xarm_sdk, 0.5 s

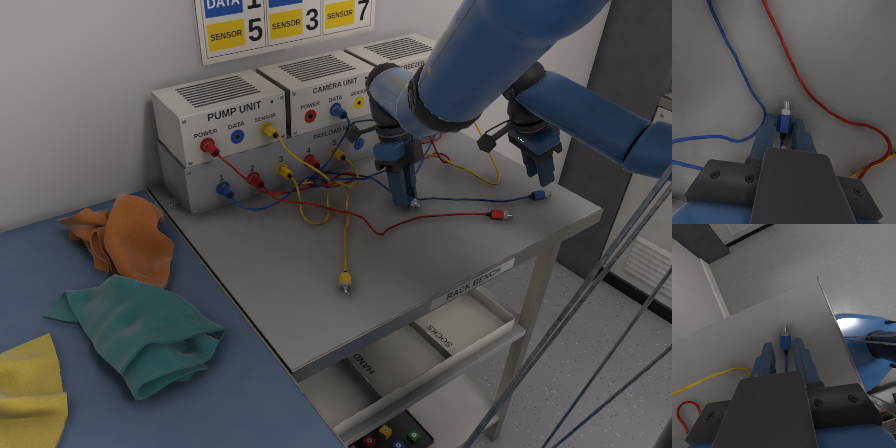R 379 -275 62, -10 -41 -91, -97 23 0, 28. L 514 -46 20, -25 -8 -96, -33 94 0, 26. Base. Camera -162 613 629, 65 -48 -59, -58 -82 2
right.set_servo_cartesian([378.6, -274.6, 61.7, 180.0, -24.8, -103.3])
right.set_gripper_position(256)
left.set_servo_cartesian([513.8, -46.2, 19.7, 179.8, -15.2, -160.6])
left.set_gripper_position(238)
base.move(0.0, 0.0, 0.0)

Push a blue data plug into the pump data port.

right.set_servo_cartesian([378.4, -274.4, 61.9, 180.0, -24.8, -103.3])
left.set_servo_cartesian([513.6, -46.5, 15.3, 179.7, -14.7, -160.5])
left.set_gripper_position(3)
